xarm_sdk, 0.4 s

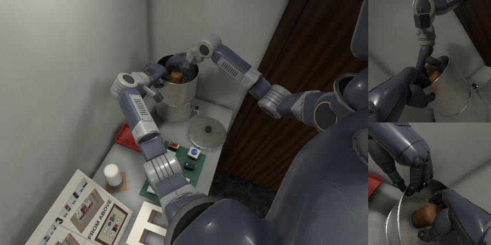R 641 -212 943, 0 0 -100, 96 27 0, 72, tips 15 3 124, 21 90 126, 4 91 126, -13 91 121, -27 92 108. L 626 -128 970, 15 -44 -89, -28 84 -46, 1, tips 15 -38 124, 21 -53 125, 5 -55 124, -13 -66 121, -27 -77 108. Base. Camera 100 284 1638, 40 -43 -81, -64 -76 9
right.set_servo_cartesian([640.9, -212.2, 943.2, -179.9, -0.1, 106.0])
right.set_gripper_position(641)
right.move_thumb(15.2, 3.1, 124.0)
right.move_index(21.1, 90.3, 125.5)
right.move_middle(3.6, 90.6, 125.6)
right.move_ring(-12.7, 91.0, 121.4)
right.move_little(-27.4, 92.5, 108.0)
left.set_servo_cartesian([625.8, -127.5, 970.5, -152.4, 0.2, -161.5])
left.set_gripper_position(5)
left.move_thumb(14.6, -38.5, 124.0)
left.move_index(21.0, -52.9, 125.0)
left.move_middle(4.8, -55.0, 124.4)
left.move_ring(-12.9, -65.5, 120.7)
left.move_little(-27.0, -77.3, 108.4)
base.move(0.0, 0.0, 0.0)

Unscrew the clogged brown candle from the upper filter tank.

right.set_servo_cartesian([642.9, -211.7, 943.1, -179.8, 0.2, 88.1])
right.move_thumb(15.4, 3.0, 124.0)
right.move_index(21.2, 90.4, 125.5)
right.move_middle(3.6, 90.5, 125.6)
right.move_ring(-12.7, 90.3, 121.3)
right.move_little(-27.4, 92.7, 108.4)
left.set_servo_cartesian([626.7, -128.0, 969.4, -152.1, -0.2, -161.0])
left.set_gripper_position(0)
left.move_thumb(20.0, -62.7, 114.0)
left.move_index(21.0, -47.6, 122.6)
left.move_middle(4.5, -43.5, 118.0)
left.move_ring(-12.8, -60.7, 118.9)
left.move_little(-28.3, -73.6, 108.5)
